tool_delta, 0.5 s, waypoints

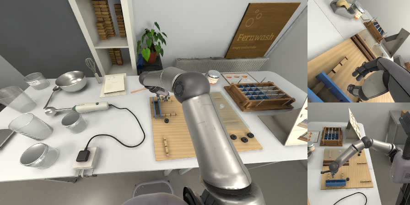R 56 486 451, 1 100 0, 100 -1 9, 18, tips 12 24 104, 20 55 106, 5 55 105, -8 34 55. Base. Head -6 49. Camera 564, 0 75 66, 100 0 0

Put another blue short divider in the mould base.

R498488506500500500495t500503499i500497499m500498499r500500500 B501500500
